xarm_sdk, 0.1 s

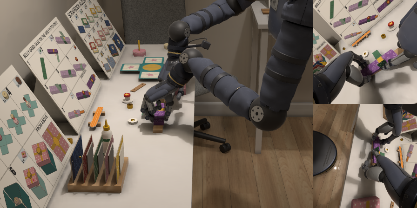R 404 -165 30, -12 -26 -96, 39 87 -29, 2, tips 33 78 95, 26 150 88, 5 40 64, -10 37 59, -22 38 54. L 462 -4 30, 0 -2 -100, -100 2 0, 27, tips 15 -24 124, 23 -67 126, 6 -66 125, -10 -43 56, -22 -42 51. Camera 341 1471 740, 8 -91 -41, -100 -7 -3
right.set_servo_cartesian([403.6, -165.4, 29.7, -163.1, -0.1, 155.9])
right.set_gripper_position(17)
right.move_thumb(32.8, 78.0, 94.9)
right.move_index(26.3, 149.9, 88.2)
right.move_middle(5.4, 40.1, 63.7)
right.move_ring(-10.1, 37.3, 58.6)
right.move_little(-22.2, 37.8, 54.4)
left.set_servo_cartesian([461.6, -4.1, 30.3, 180.0, -1.2, -91.2])
left.set_gripper_position(241)
left.move_thumb(15.2, -24.1, 124.4)
left.move_index(23.2, -66.5, 125.5)
left.move_middle(6.0, -66.1, 125.0)
left.move_ring(-9.9, -43.1, 56.1)
left.move_little(-21.9, -42.2, 50.9)

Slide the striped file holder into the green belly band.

right.set_servo_cartesian([398.3, -172.9, 33.1, -163.1, -0.1, 155.7])
right.set_gripper_position(4)
right.move_index(25.3, 142.7, 97.5)
right.move_middle(5.4, 40.7, 63.5)
right.move_ring(-10.1, 37.3, 58.5)
right.move_little(-22.0, 37.9, 54.4)
left.set_servo_cartesian([461.3, -4.2, 30.2, 180.0, -1.1, -91.2])
left.set_gripper_position(111)
left.move_thumb(15.5, -38.3, 121.3)
left.move_index(22.4, -58.7, 123.6)
left.move_middle(6.2, -58.8, 122.3)
left.move_ring(-10.0, -43.3, 56.0)
left.move_little(-21.6, -42.2, 50.8)
